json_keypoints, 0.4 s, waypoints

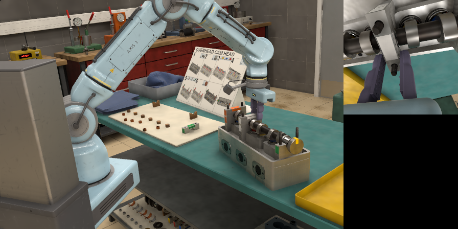R 414 -426 148, -5 5 -100, 74 68 0, 23. Base. Camera -688 -627 535, 87 39 -32, 38 -92 -9
{"arm": {"points": [420.4, -432.3, 268.1, 398.7, -440.3, 148.4, 430.1, -411.4, 148.4]}, "base": [0.0, 0.0, 0.000]}

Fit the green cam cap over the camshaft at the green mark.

{"arm": {"points": [422.5, -425.4, 313.1, 401.4, -433.9, 193.3, 434.6, -406.1, 193.3]}, "base": [-0.1, -0.1, 0.000]}
